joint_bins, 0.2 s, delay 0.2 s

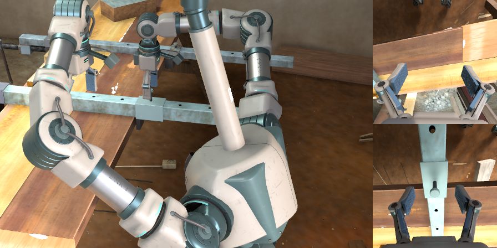R joints -8 123 28 96 119 -85 7, 505 -432 891, 0 0 -100, -22 98 0, 75. L joints 147 16 -81 78 -54 115 -107, 451 38 1107, 0 0 -100, 0 100 0, 96. Torso joints 134. Base. Camera -283 1113 1825, 34 -78 -52, -92 -40 1

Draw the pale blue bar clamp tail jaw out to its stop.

125 125 125 133 123 135 130 198 128 128 128 128 128 128 128 255 128 128 128 128
